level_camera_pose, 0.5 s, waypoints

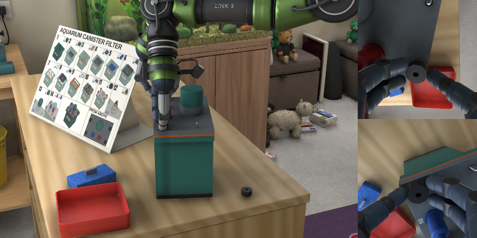R -52 465 1225, 12 99 -8, 97 -13 -19, 23, tips 0 -21 144, 12 19 146, -12 20 146. L -44 464 1048, -5 99 12, 9 13 -99, 22, tips 0 19 144, 12 -19 145, -12 -21 146. Base. Camera 672, -1 40 92, 100 2 0
R487616556512599492597487481023t500500500i500500500m500500500 L489616512495599512509513401022t500500500i500500500m500500500 B500500500

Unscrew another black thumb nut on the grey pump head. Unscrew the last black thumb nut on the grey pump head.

R488617556500599485532486406036t500493501i500507500m500505500 L488616512510599510410513459035t500507502i500495501m500496501
